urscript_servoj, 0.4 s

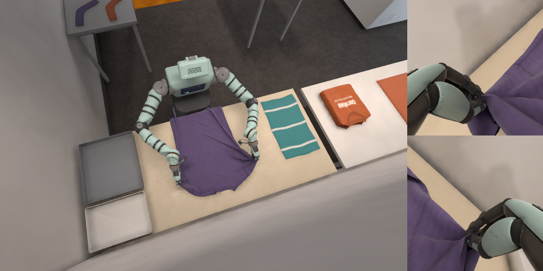R joints 87 60 -64 79 65 -69 78, 745 -274 90, 24 -4 -97, 96 -17 24, 0, tips 11 41 101, 18 47 105, 2 47 104. L joints 72 49 -33 78 56 -83 68, 744 274 90, 23 5 -97, -96 -17 -24, 0, tips 15 -39 102, 19 -50 105, 4 -46 104. Torso joints 137. Base. Camera 937 -197 1430, -32 12 -94, 29 96 3
servoj([1.5215, 1.0546, -1.1116, 1.3804, 1.1310, -1.2022, 1.3661]) # right
rq_move(255) # right
set_thumb([0.011, 0.041, 0.101]) # right
set_index([0.018, 0.047, 0.105]) # right
set_middle([0.002, 0.047, 0.104]) # right
servoj([1.2628, 0.8530, -0.5733, 1.3694, 0.9725, -1.4537, 1.1846]) # left
rq_move(255) # left
set_thumb([0.015, -0.039, 0.102]) # left
set_index([0.019, -0.050, 0.105]) # left
set_middle([0.004, -0.046, 0.104]) # left
set_torso([0.137])
set_base([0.000, 0.000, 0.0000])

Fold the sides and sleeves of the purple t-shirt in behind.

servoj([1.4906, 1.0449, -1.1129, 1.3405, 1.0605, -1.1472, 1.3733]) # right
set_thumb([0.018, 0.065, 0.086]) # right
set_index([0.016, 0.027, 0.094]) # right
set_middle([0.004, 0.037, 0.099]) # right
servoj([1.2401, 0.8493, -0.5795, 1.3241, 0.8978, -1.3620, 1.1687]) # left
set_thumb([0.017, -0.064, 0.086]) # left
set_index([0.016, -0.027, 0.094]) # left
set_middle([0.004, -0.038, 0.099]) # left
